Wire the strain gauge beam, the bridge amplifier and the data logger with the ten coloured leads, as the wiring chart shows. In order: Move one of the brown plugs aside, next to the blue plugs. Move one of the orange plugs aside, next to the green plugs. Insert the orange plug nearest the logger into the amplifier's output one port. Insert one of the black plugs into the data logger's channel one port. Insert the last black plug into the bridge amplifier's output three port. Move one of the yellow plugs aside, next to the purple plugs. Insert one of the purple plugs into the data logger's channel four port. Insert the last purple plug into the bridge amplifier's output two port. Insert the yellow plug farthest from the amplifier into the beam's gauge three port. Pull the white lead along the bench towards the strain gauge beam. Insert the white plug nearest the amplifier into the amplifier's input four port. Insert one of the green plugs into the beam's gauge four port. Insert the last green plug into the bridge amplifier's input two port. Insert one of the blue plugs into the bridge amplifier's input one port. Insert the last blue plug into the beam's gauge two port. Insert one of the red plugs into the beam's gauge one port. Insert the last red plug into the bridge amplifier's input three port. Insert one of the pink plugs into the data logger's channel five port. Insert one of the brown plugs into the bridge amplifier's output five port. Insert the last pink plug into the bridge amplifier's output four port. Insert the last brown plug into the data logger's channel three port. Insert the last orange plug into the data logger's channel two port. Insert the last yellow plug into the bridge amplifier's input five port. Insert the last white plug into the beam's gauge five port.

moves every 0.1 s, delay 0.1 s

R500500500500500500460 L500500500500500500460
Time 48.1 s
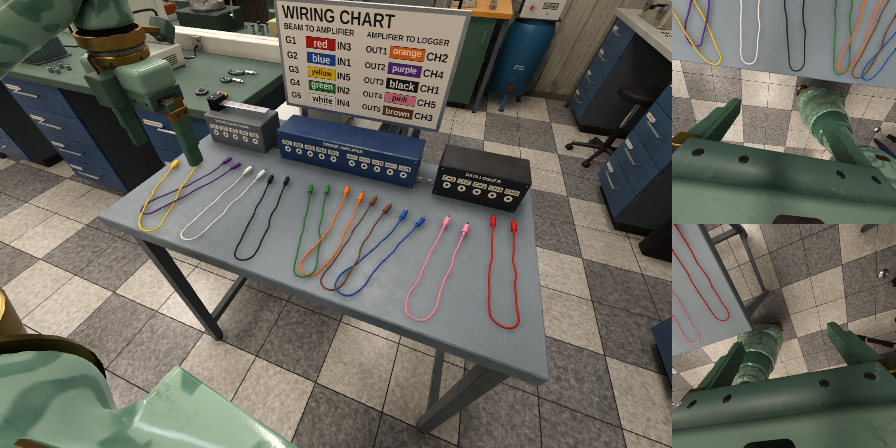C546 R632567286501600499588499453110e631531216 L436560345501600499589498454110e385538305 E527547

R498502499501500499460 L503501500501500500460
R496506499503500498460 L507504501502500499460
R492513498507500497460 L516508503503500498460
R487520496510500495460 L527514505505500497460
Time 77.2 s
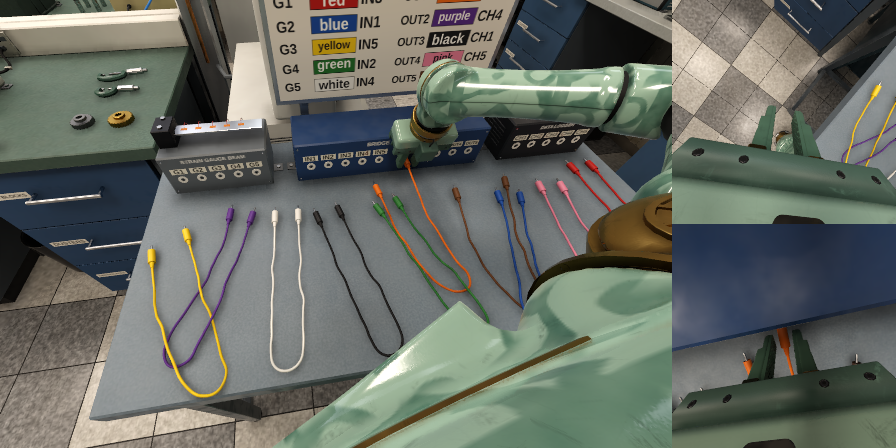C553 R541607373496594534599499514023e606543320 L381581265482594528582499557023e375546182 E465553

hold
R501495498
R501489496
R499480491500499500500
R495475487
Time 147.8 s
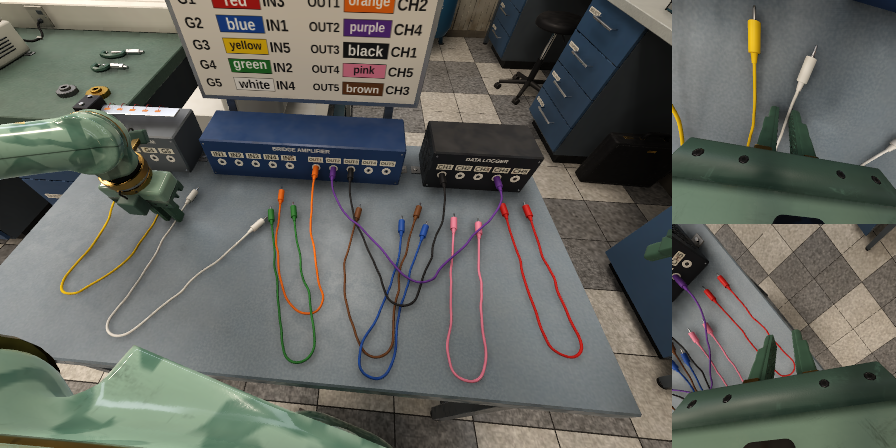C553 R610581296519594528584499446023e635525218 L418615339504599516599498488015e372538280 E519553

L501497499500500500508
L501492499
L501483498501501500500
L502473497501503500500
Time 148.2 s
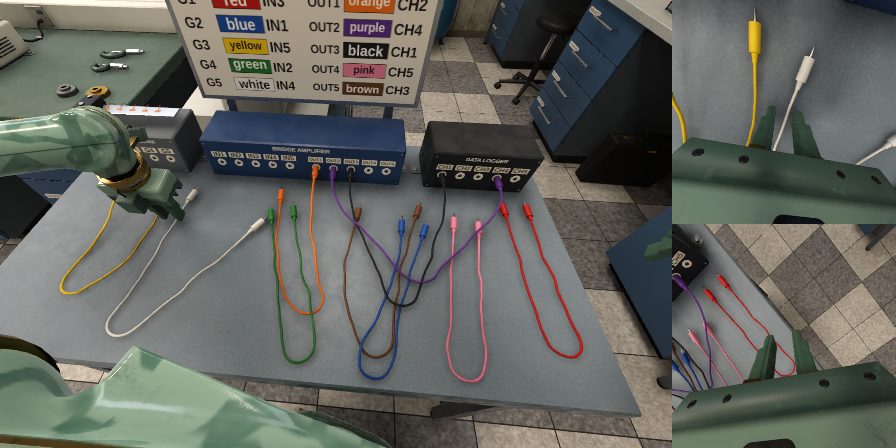C553 R610581296519594528584499446023e635525218 L418613339504599516599498488023e371538280 E519553

L507470496502505500500
L515472494503508500500
L526480493503510499500
L537489492504513499500
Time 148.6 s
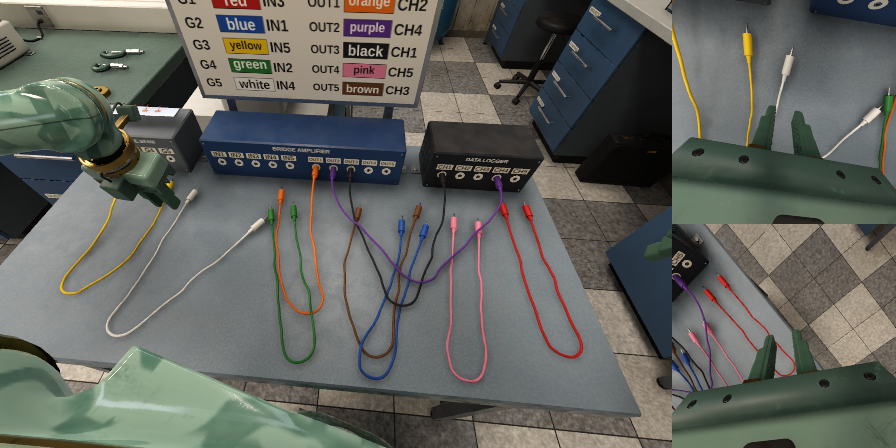C553 R610581296519594528584499446023e635525218 L423601337506598520598499479023e370535277 E519553

L545495491505514498500
L548497490505514498500
L546497490505514498500
L542497491504513498500
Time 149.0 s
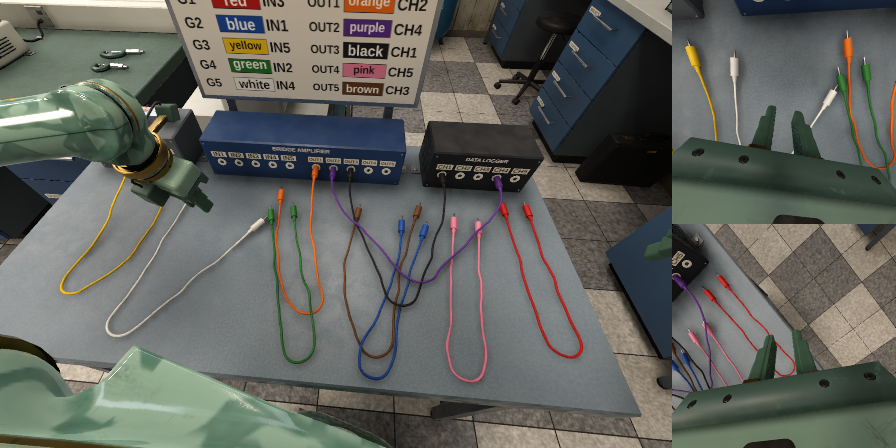C553 R610581296519594528584499446023e635525218 L441599333512596525591499459023e373539283 E519553

L536497492503511498500
L529497494503508498500e510506516
L520498496502506498500
L512498498501504499500
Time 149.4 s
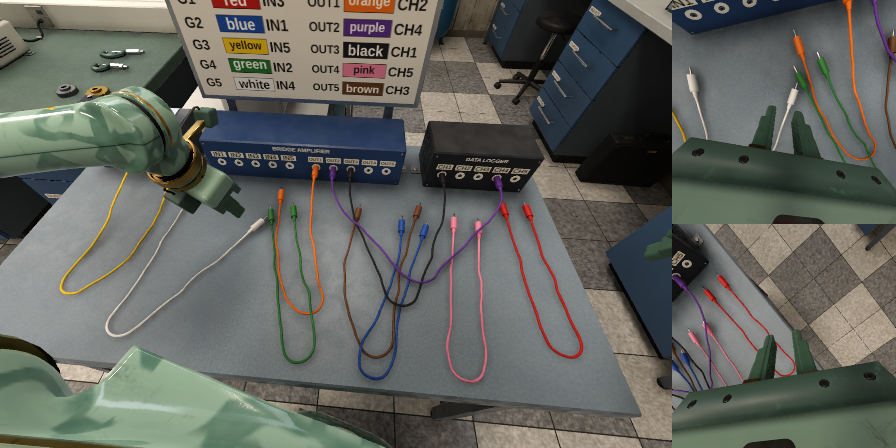C553 R610581296519594528584499446023e635525218 L455598330519594527584499446023e378544291 E519553

L507499499501502499500
hold
hold
hold
hold
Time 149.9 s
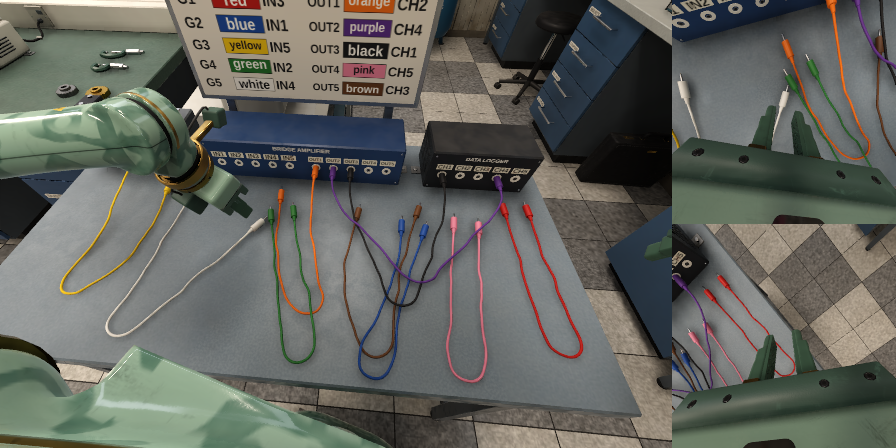C553 R610581296519594528584499446023e635525218 L458598330520594528583499444023e379544293 E519553

L500505501500502500500
L502512502500503500500
L504522504500505500500
L505528507500506500500
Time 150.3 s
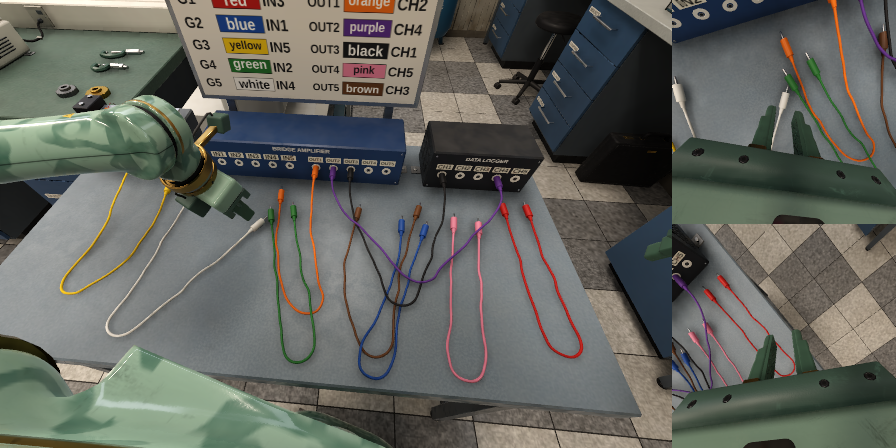C553 R610581296519594528584499446023e635525218 L458601331521594527581498441023e380545293 E519553

L505529506
L504525504
L502517503
L501510502
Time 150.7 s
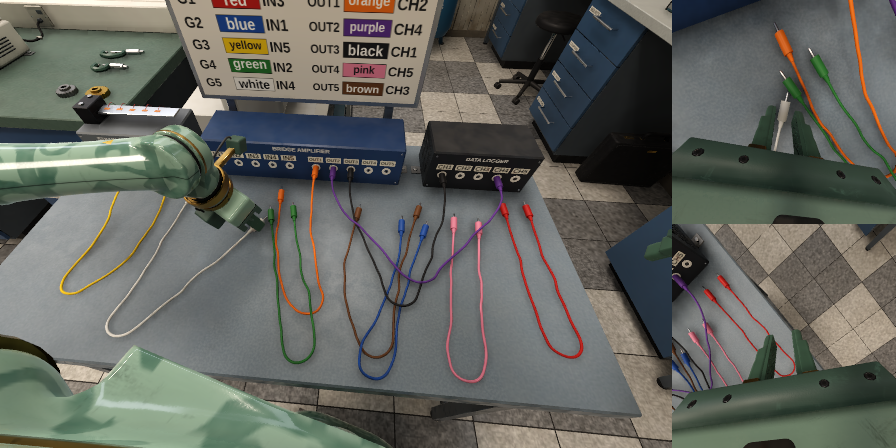C553 R610581296519594528584499446023e635525218 L460613333522594526578498438023e382550296 E519553

L501505500
hold
hold
L499499500500500500477
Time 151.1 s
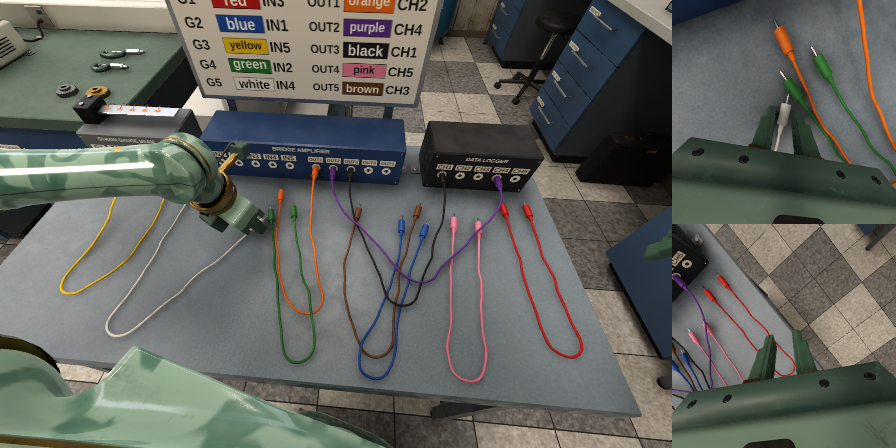C553 R610581296519594528584499446023e635525218 L461615334522594526578498438023e383552296 E519553

hold
hold
hold
L500498499
L499493498
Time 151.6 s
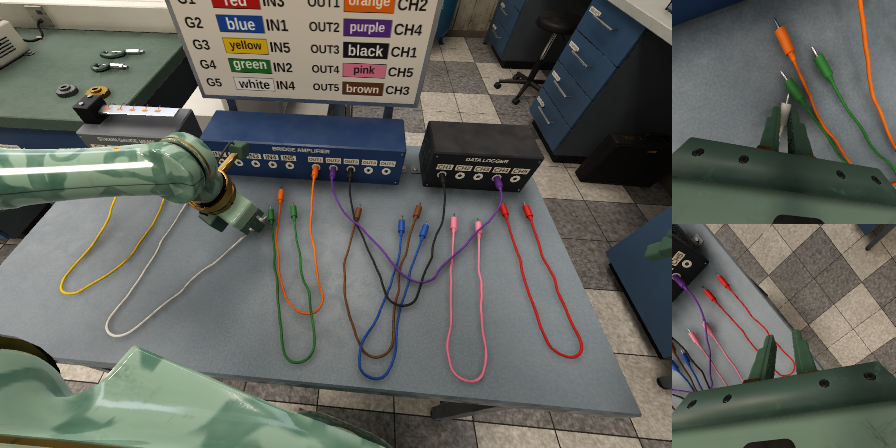C553 R610581296519594528584499446023e635525218 L460615334522594526578498438011e383551296 E519553

L498486498
L498479498500499500500
L498476500500497500500
L500480508500491500500
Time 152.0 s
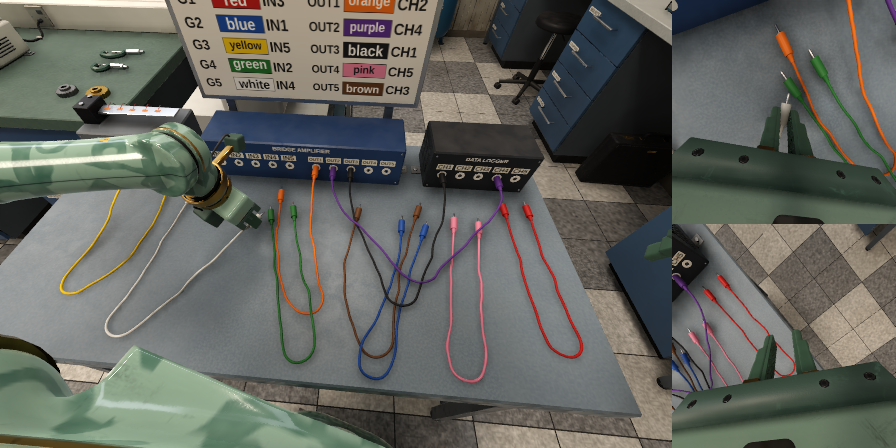C553 R610581296519594528584499446023e635525218 L460610333522594526579498438011e382549295 E519553

L503489516499485500500
L505497521500481500500
L505500522500481500500
L505502522500481500500
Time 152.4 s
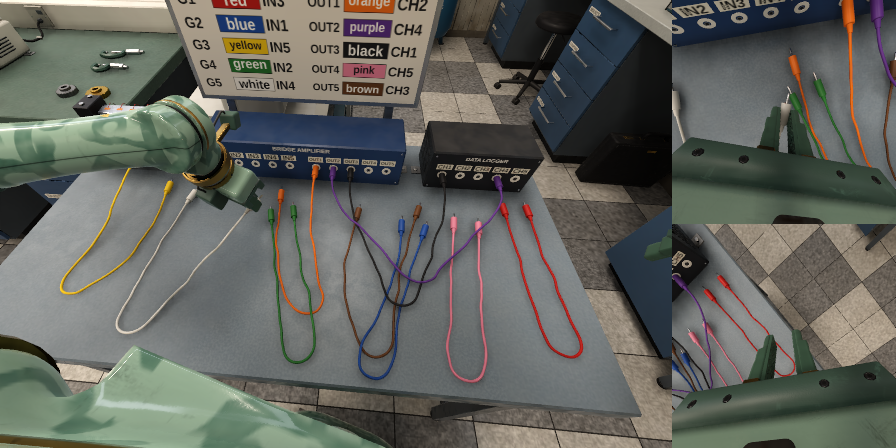C553 R610581296519594528584499446023e635525218 L461604339517594529589498455011e385550299 E519553

L505502522500481500500
L506502522501481500500
L505501520501483500500
L505501521500490500500
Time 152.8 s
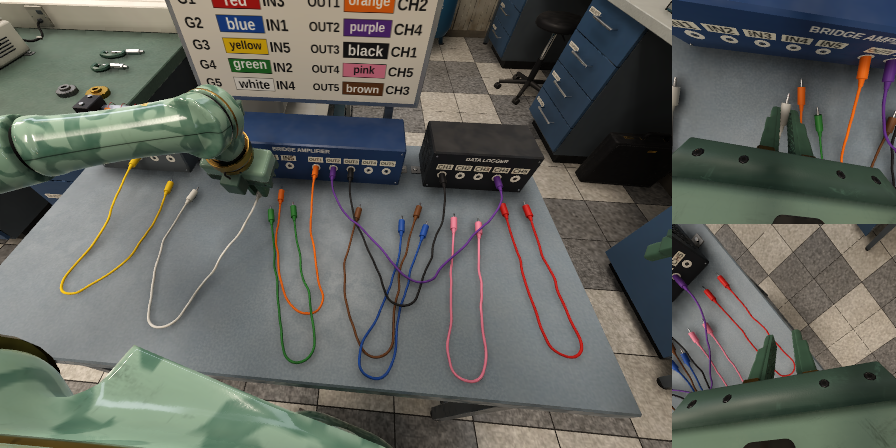C553 R610581296519594528584499446023e635525218 L464605348508594533598498482011e393553306 E519553

L504501521
L503501517
L501500510501500500500
L500499505
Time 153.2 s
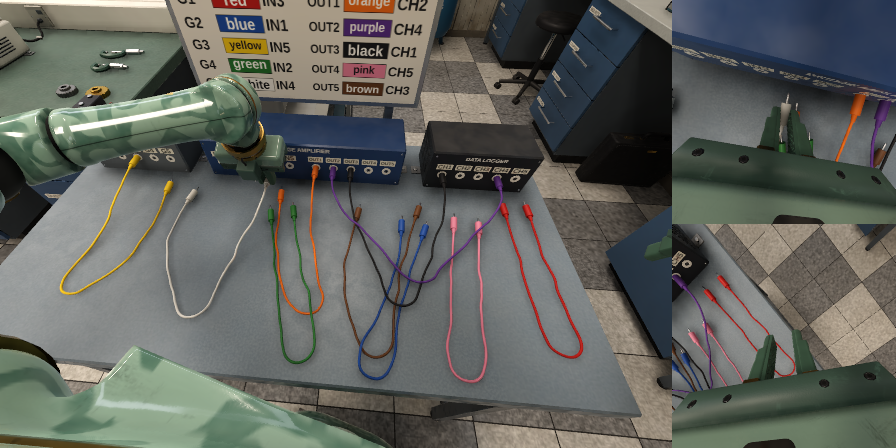C553 R610581296519594528584499446023e635525218 L466606357505594533600498491011e398554310 E519553

hold
hold
hold
L500500502
L500500506
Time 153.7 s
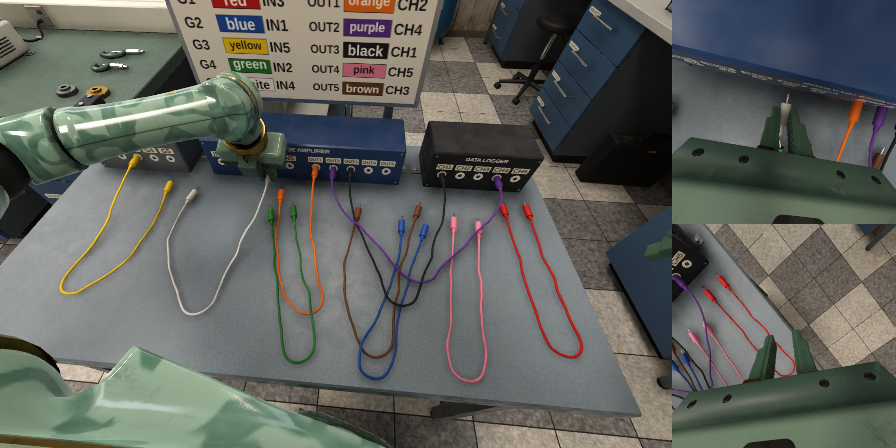C553 R610581296519594528584499446023e635525218 L466606358505594534600498491011e398554310 E519553

L501500510
L501499512
L501499513
L501499514
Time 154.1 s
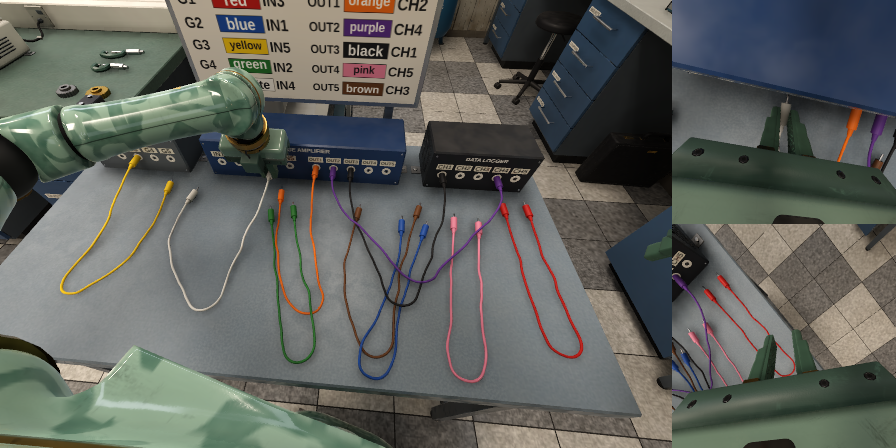C553 R610581296519594528584499446023e635525218 L466606362505594533600498491011e400555312 E519553

L501499510
hold
L500499501
L499499498
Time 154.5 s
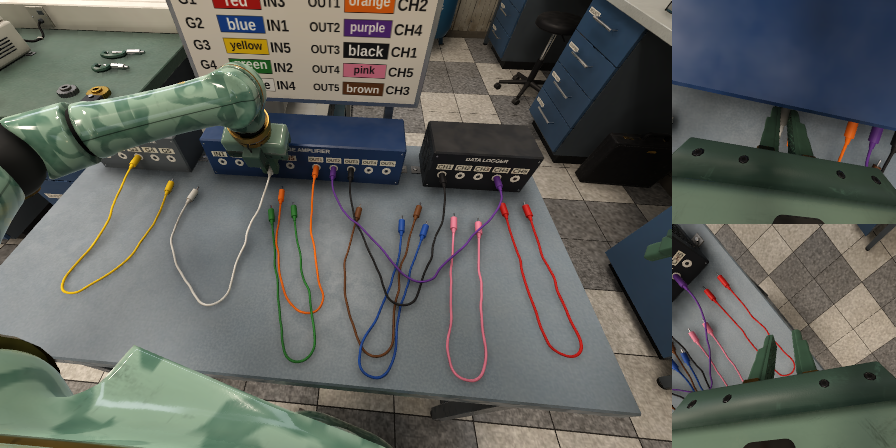C553 R610581296519594528584499446023e635525218 L466606365505595532600498491011e402555313 E519553

L500499497
hold
L500499498
hold
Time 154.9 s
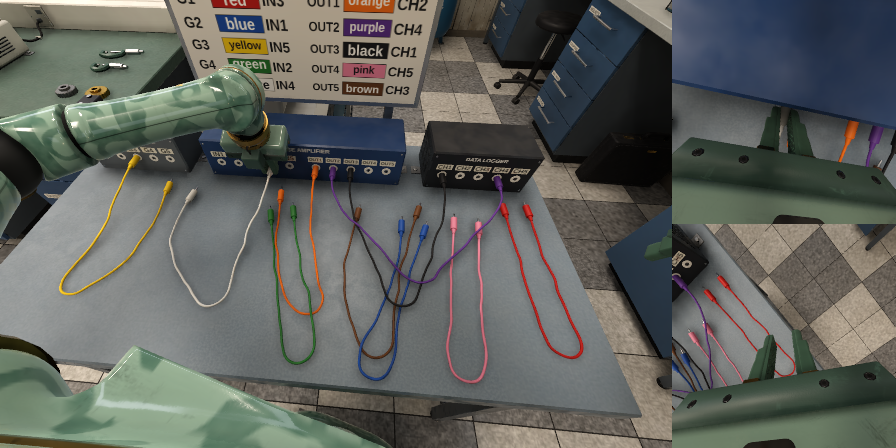C553 R610581296519594528584499446023e635525217 L466606364505594534600498491011e401555312 E519553

L500499498500500500515
L500499498500500500512
hold
hold
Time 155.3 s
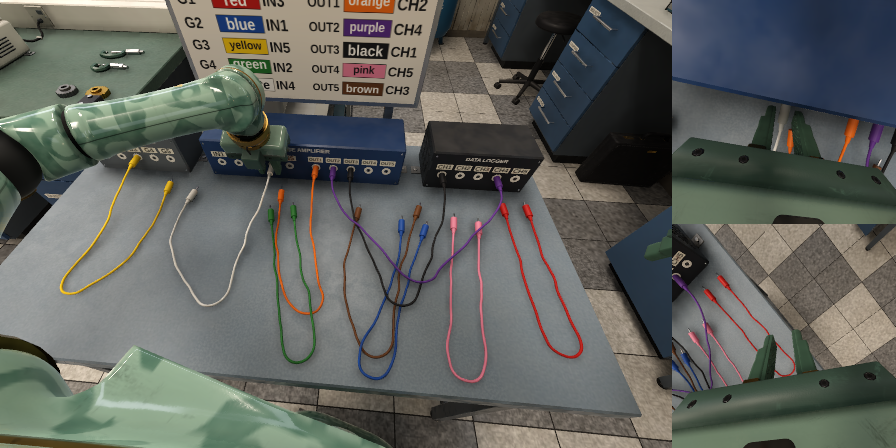C553 R610581296519594528584499446023e635525218 L466606364505594534600498491023e401555312 E519553

L500499499
L500494497
L500489495
L500482490500499500500
L499478483500496500500
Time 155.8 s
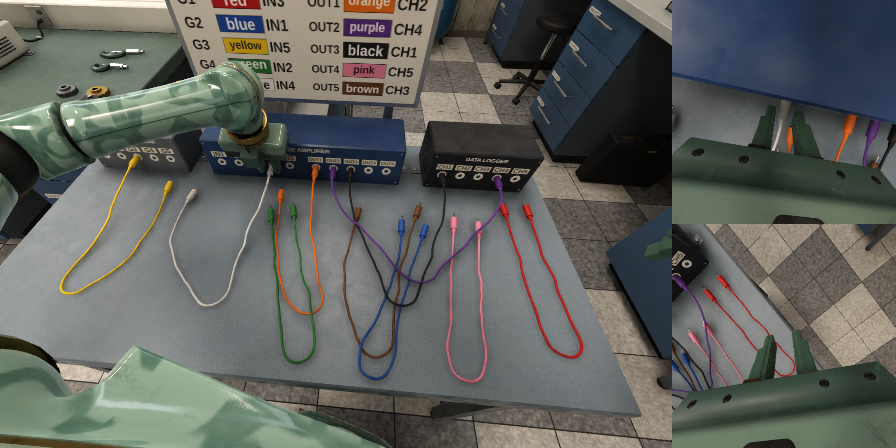C553 R610581296519594528584499446023e635525218 L466604363505594534600498491023e400554312 E519553

L501483473500493500500
L503492465500490500500
L505499461499488501500
L505502461499488501500
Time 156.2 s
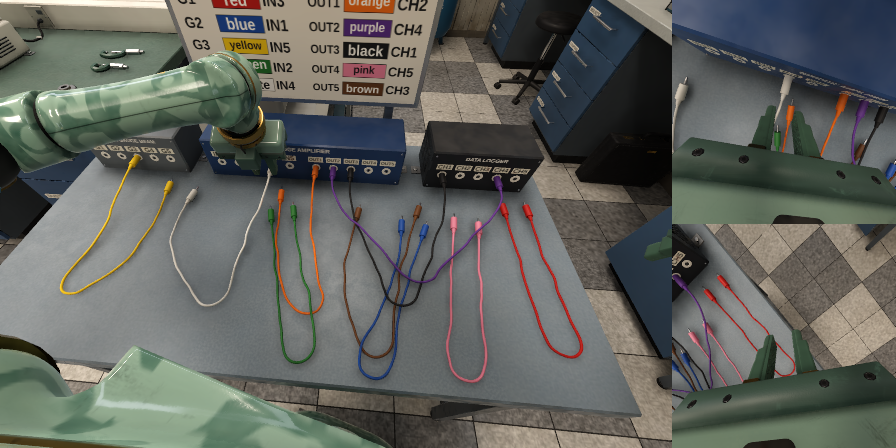C553 R610581296519594528584499446023e635525218 L467597352502594535600498500023e398550311 E519553

L504502466500490500500
L503500473500492500500
L502500482499494500500
L502500489
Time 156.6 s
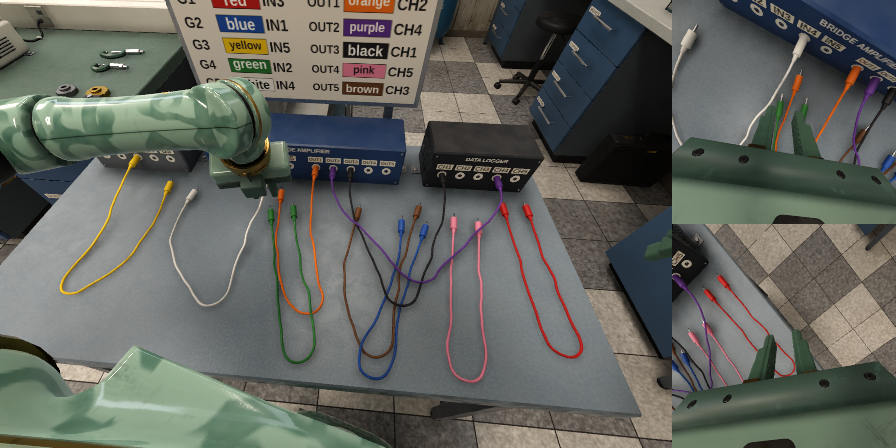C553 R610581296519594528584499446023e635525218 L469598338496594535599498515023e399549312 E519553

hold
L500500498500499500500
hold
hold
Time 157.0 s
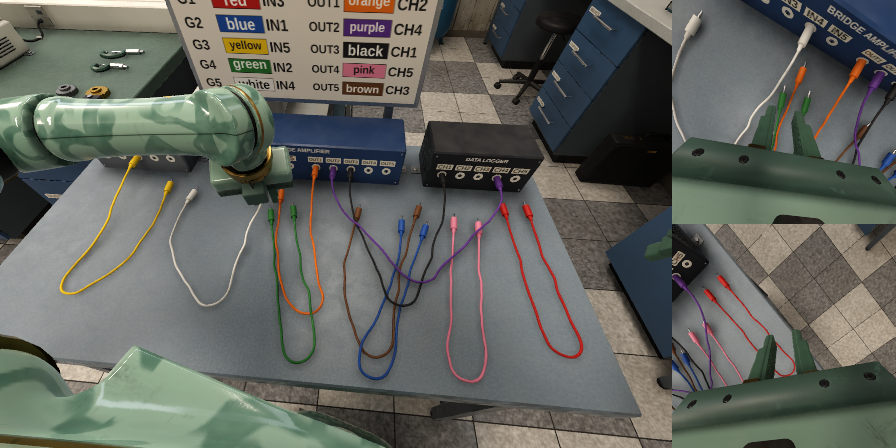C553 R610581296519594528584499446023e635525218 L469598336495594534598498518023e400549313 E519553

L500506501500500500494
L499513502
L498521504
L498527506
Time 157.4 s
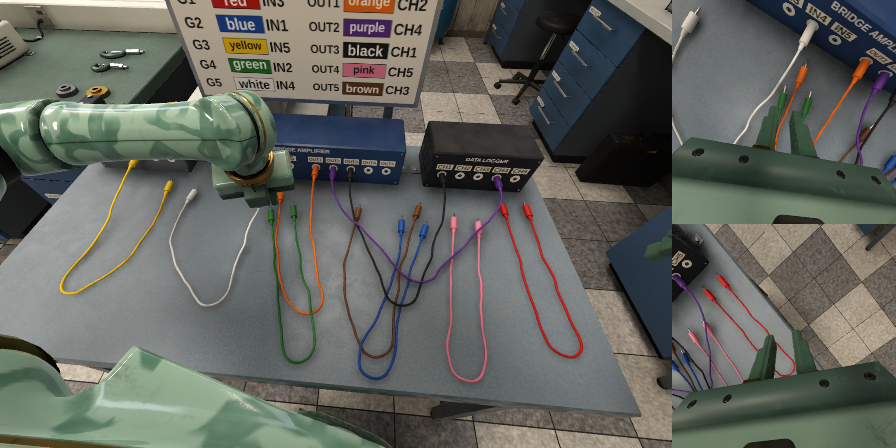C553 R610581296519594528584499446023e635525218 L469601336495594534598498519017e400550313 E519553

L498528506500501500500
L499524504
L499517502
L498510501
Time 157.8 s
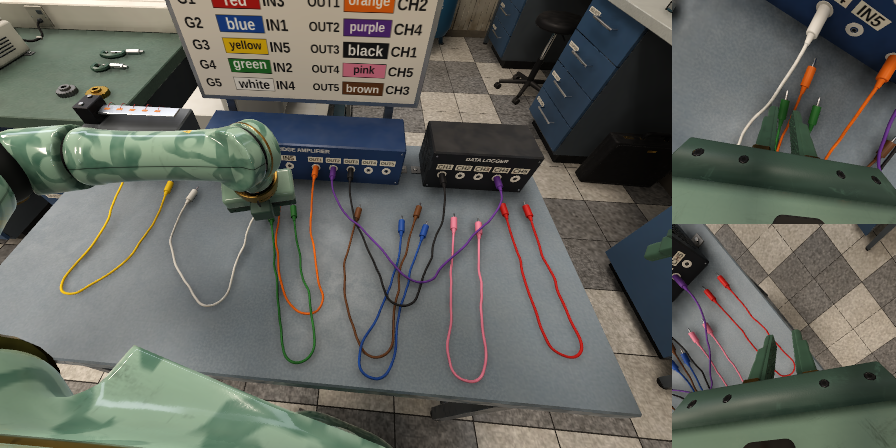C553 R610581296519594528584499446023e635525218 L469612338495594534598499518017e400556311 E519553

L499504500
hold
hold
L500500500500500500483
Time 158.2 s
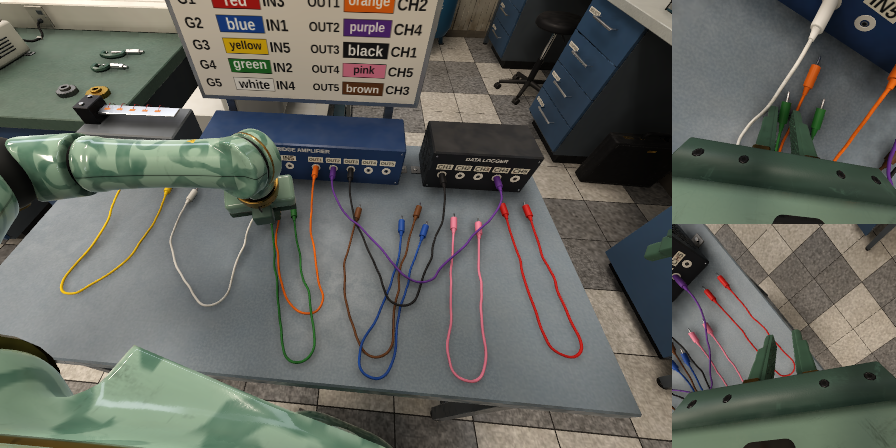C553 R610581296519594528584499446023e635525218 L468615339495594534598498518017e400557311 E519553

hold
hold
hold
L499497499
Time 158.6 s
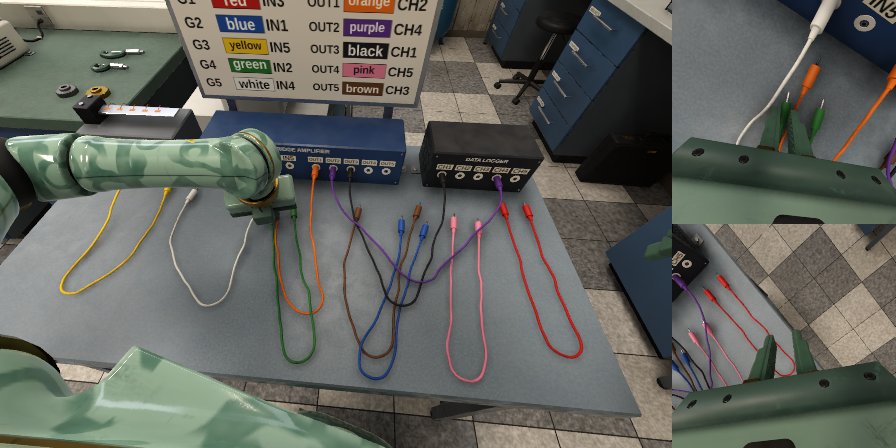C553 R610581296519594528584499446023e635525218 L468615339496594534598498518011e400557310 E519553

L499493498
L500485497
L501476495
L501470494
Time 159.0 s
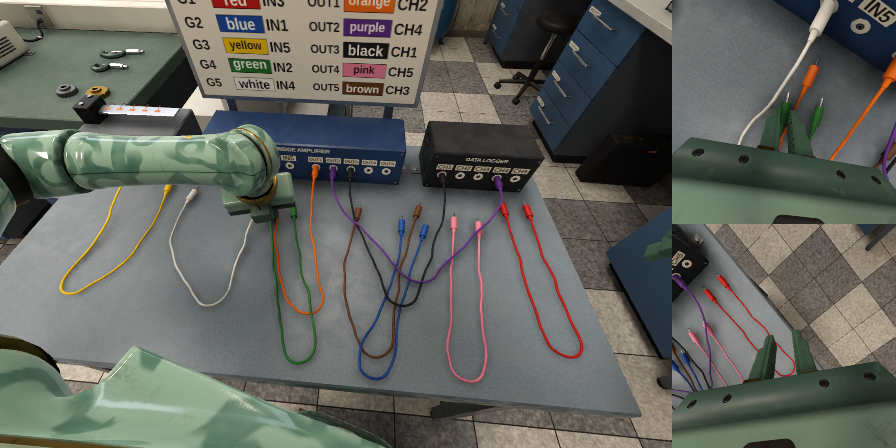C553 R610581296519594528584499446023e635525218 L468612338496594534598498518011e400556311 E519553

L501467493
L501471493
L501476494
L500483496
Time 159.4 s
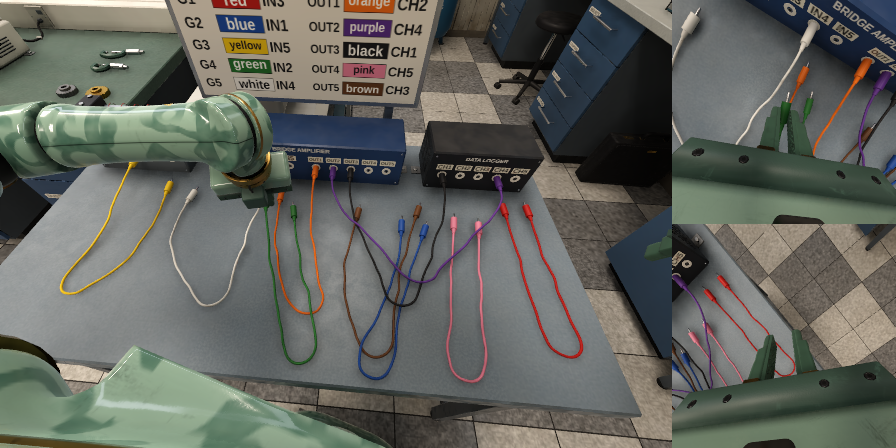C553 R610581296519594528584499446023e635525218 L469599336496594534598498518011e399549312 E519553

L500489498
L500494499
L501497499
hold
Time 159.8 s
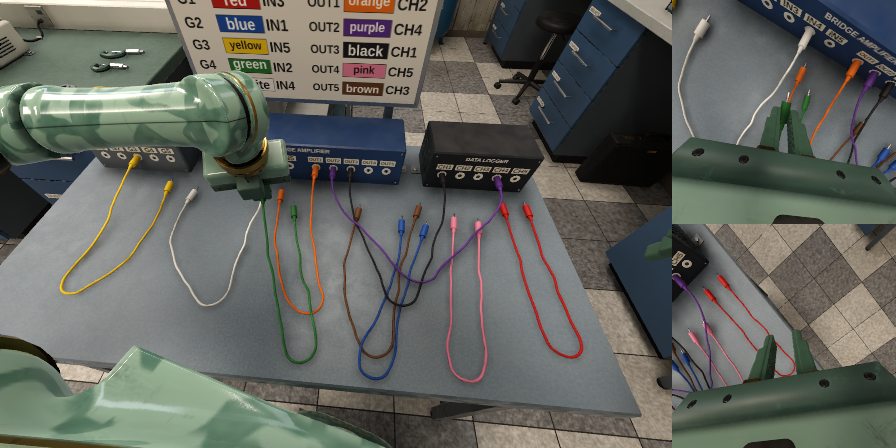C553 R610581296519594528584499446023e635525218 L469593334495594534598498518011e400546313 E519553

hold
hold
L495499501
L488499502500501500500
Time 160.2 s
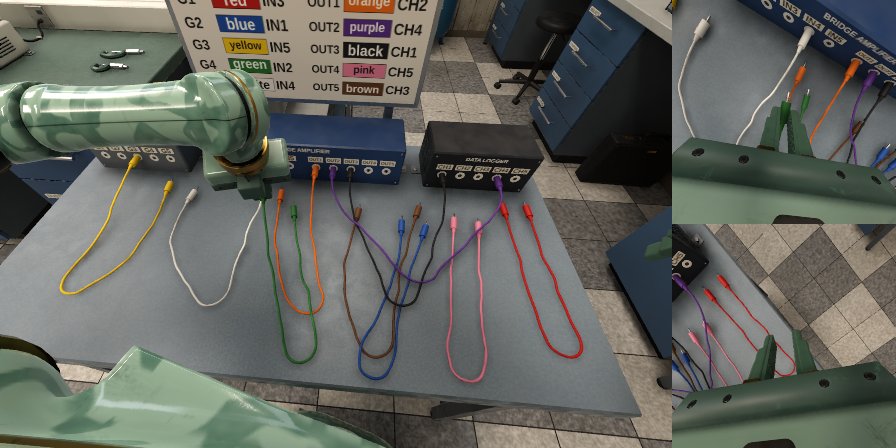C553 R610581296519594528584499446023e635525218 L469593334495594534598498518011e400546313 E519553

L477498505500502500500
L467496507500503500500
L457495509500504500500
L451495511500505500500
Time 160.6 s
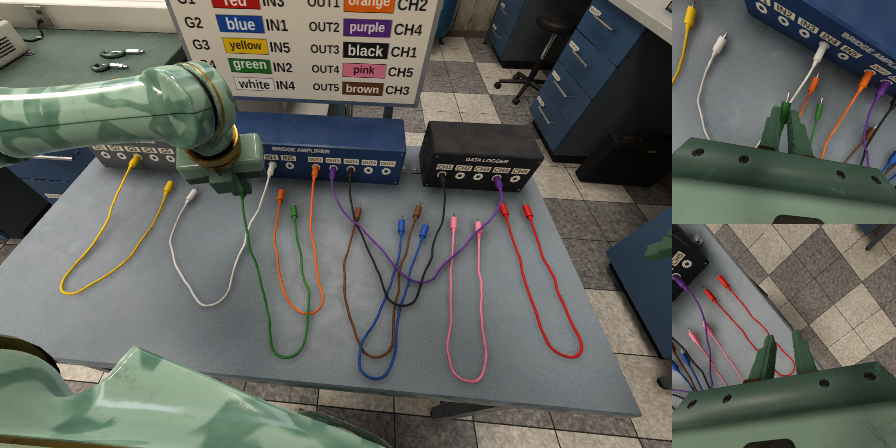C553 R610581296519594528584499446023e635525218 L458592337497594534599498514011e391545307 E519553

L449496512500505500500
L449496513500505500500
L449498514500505501500
L449500515500505501500
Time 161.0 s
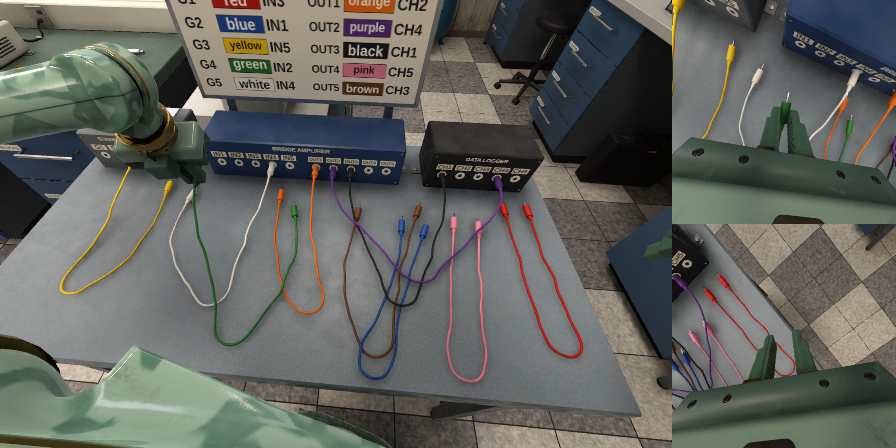C553 R610581296519594528584499446023e635525218 L436591343499594534600498507011e376540289 E519553

L449501516500505500500
L450501517501505500500
L451502517501505500500
L454504516500505500500
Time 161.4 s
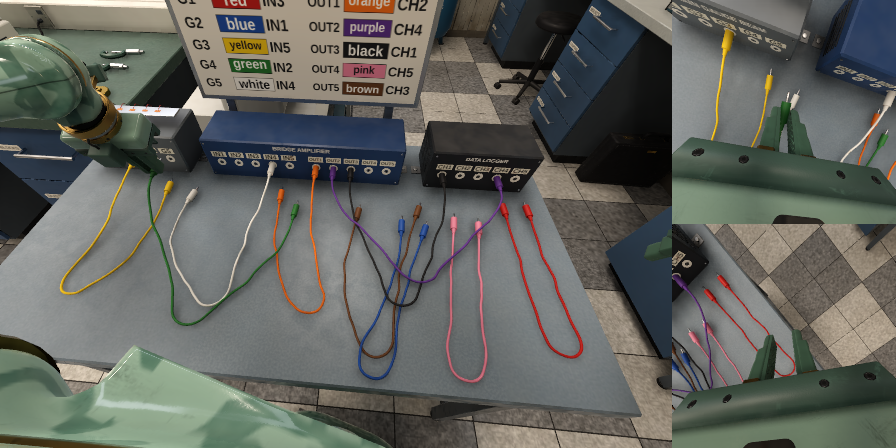C553 R610581296519594528584499446023e635525218 L414591350502594534600498499011e370534277 E519553

L461509515500504501500
L470516514500504501500
L482523512500504501500
L493527511501503500500
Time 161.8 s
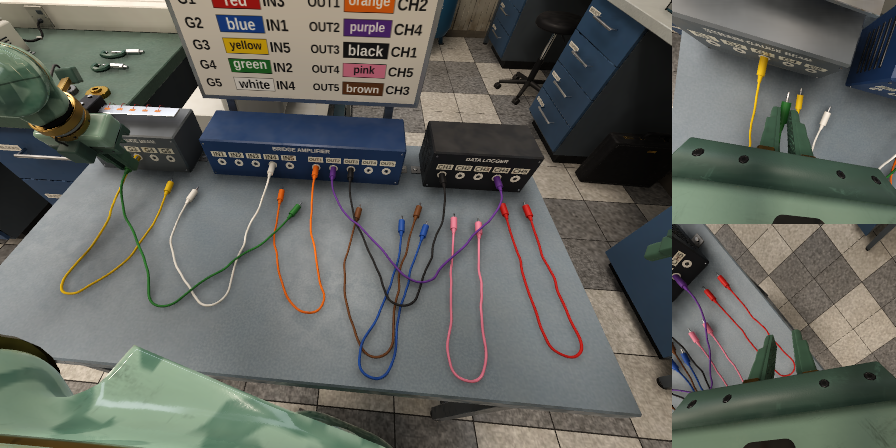C553 R610581296519594528584499446023e635525218 L399597356504594533600498493011e369533274 E519553

L500523513
L503514515
L503507513
L502503509
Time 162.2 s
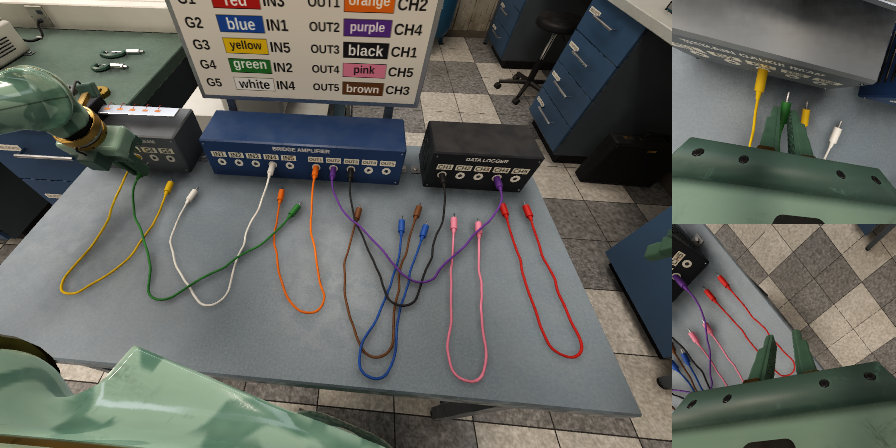C553 R610581296519594528584499446023e635525218 L398605362505594534600498491011e371536279 E519553

L501500504
hold
hold
hold
L501500503
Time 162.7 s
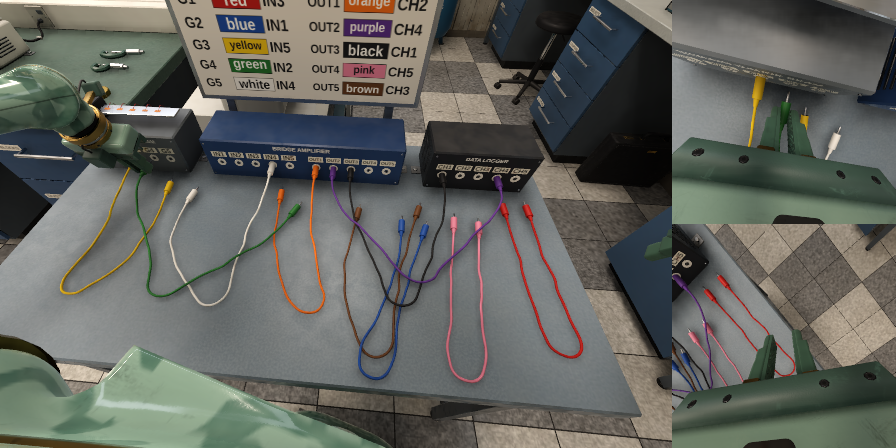C553 R610581296519594528584499446023e635525218 L398605364504594534600498491011e372538281 E519553

L501501506
L500501509
L500499511
L501499513
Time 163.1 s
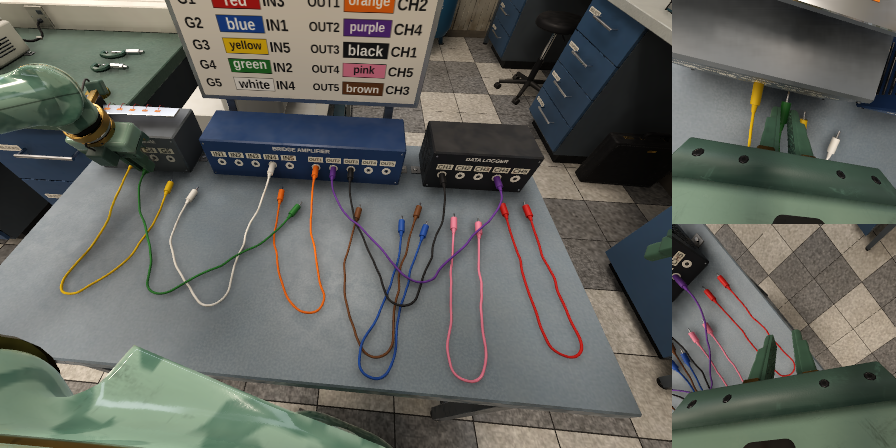C553 R610581296519594528584499446023e635525218 L399606366505594534600498491011e373539283 E519553

L501499514
L500499511
L500499507
L500499501
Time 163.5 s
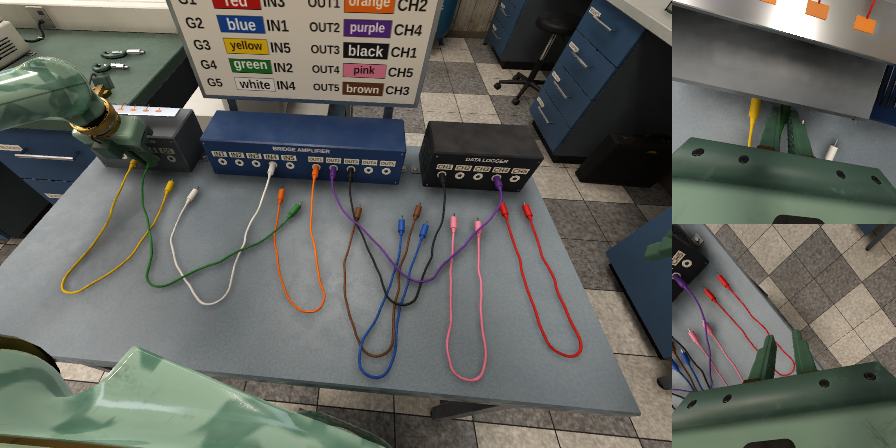C553 R610581296519594528584499446023e635525218 L399606370505595532600498491011e375541287 E519553

L500499498
L500499498
L500499498
hold
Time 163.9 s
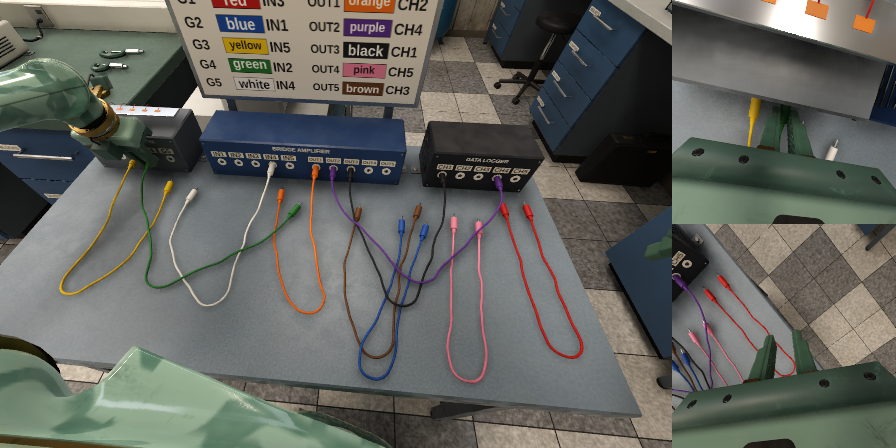C553 R610581296519594528584499446023e635525217 L399606369504594534600499491011e374540285 E519553

hold
hold
L500499498500500500514
L500499498500500500512
hold
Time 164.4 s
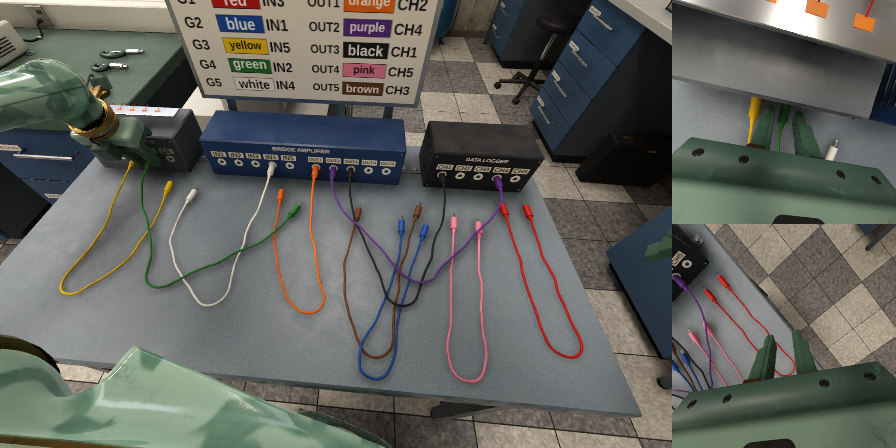C553 R610581296519594528584499446023e635525218 L399606369504594534600499491025e374540285 E519553

hold
L500497499
L500492496
L501484493500501500500
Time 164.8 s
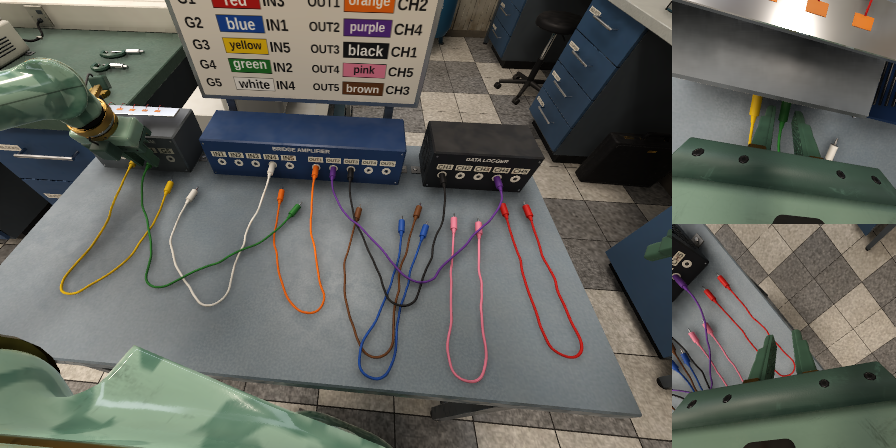C553 R610581296519594528584499446023e635525218 L399605369504594534600499491023e374540285 E519553

L503477490
L512476488500503500500
L525482486500505500500
L536488485500506500500
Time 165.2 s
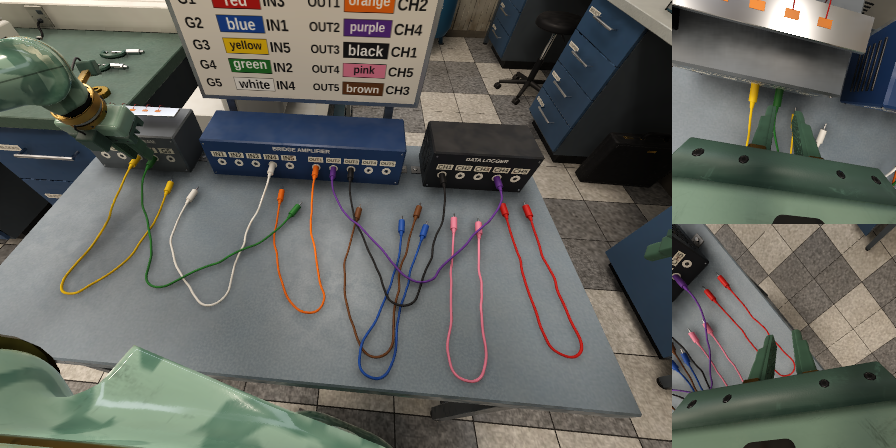C553 R610581296519594528584499446023e635525218 L402596365505594534599499488023e372537282 E519553

L544490484499507500500
L549493483499507500500
L552495483500507499500
L553498483500508499500e509505518
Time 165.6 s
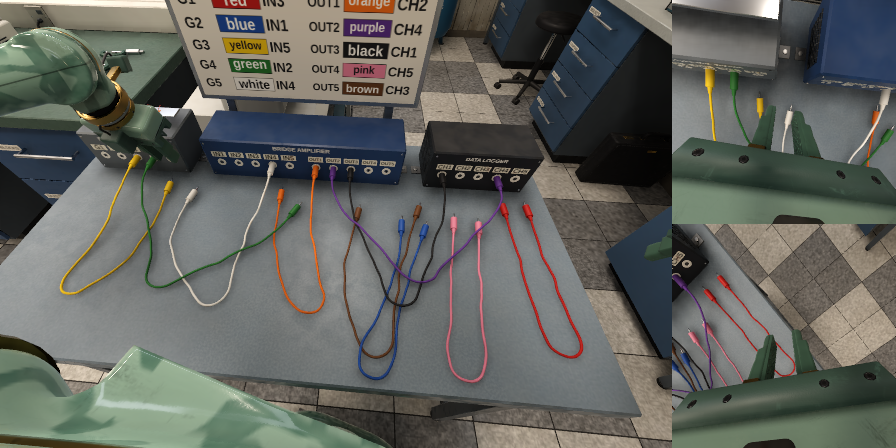C553 R610581296519594528584499446023e635525218 L421592358508594533598499478023e373537283 E519553

L552500484500508500500e512505521
L551501484500508500500
L550504483499508500500
L550505483499508499500
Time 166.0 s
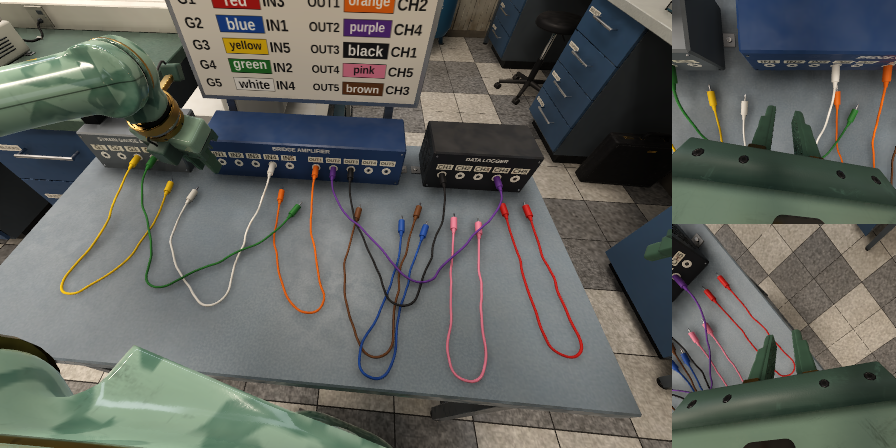C553 R610581296519594528584499446023e635525218 L443593351512594532594499467023e378540291 E519553

L549506482500508499500
L547507483500507500500
L543507485500506500500
L537506488500505500500
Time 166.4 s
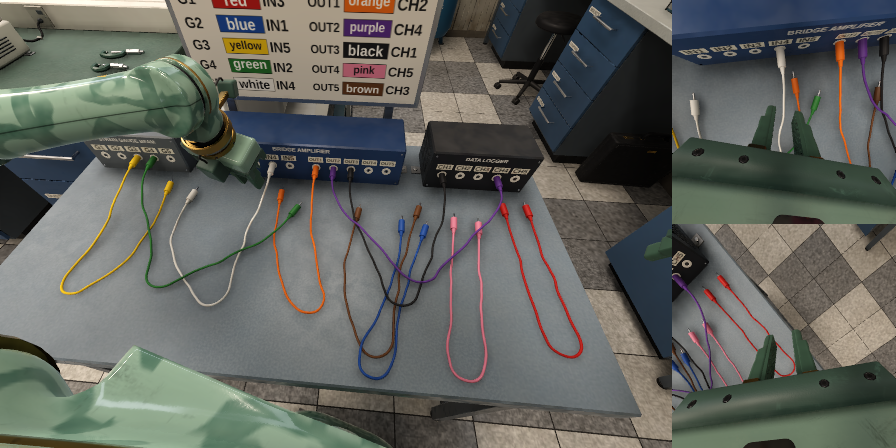C553 R610581296519594528584499446023e635525218 L464596344516594530590499457023e387545303 E519553

L530506490500505500500
L521504493500504499500
L513502495
L507501497
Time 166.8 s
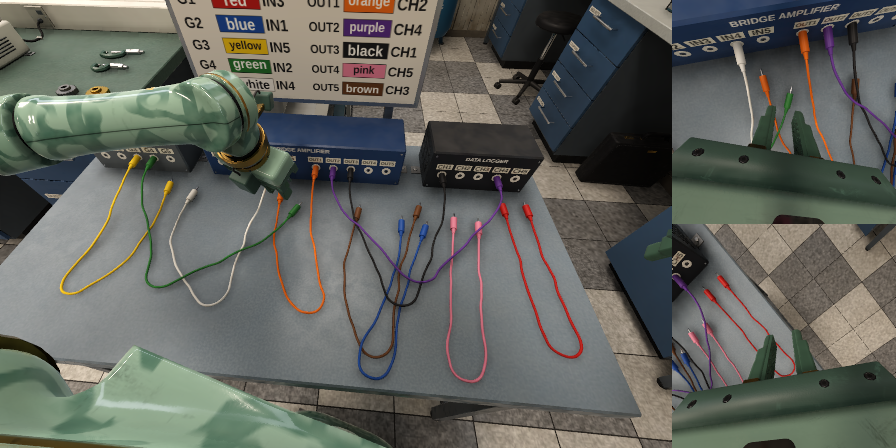C553 R610581296519594528584499446023e635525218 L475598340518594529588499452023e396548310 E519553

L503500499500501500500
hold
L500500499500500500500
hold
hold
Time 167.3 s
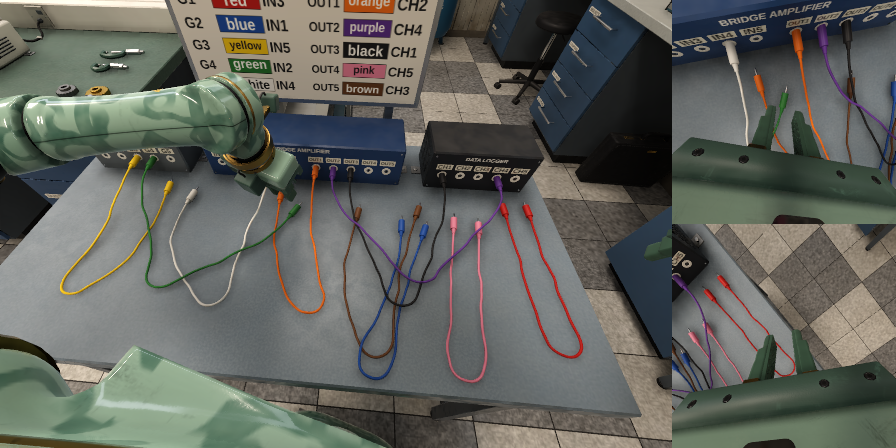C553 R610581296519594528584499446023e635525218 L477598340518594529587498451023e397549311 E519553

L500505500
L501512501
L503522504
L504528506500501500500
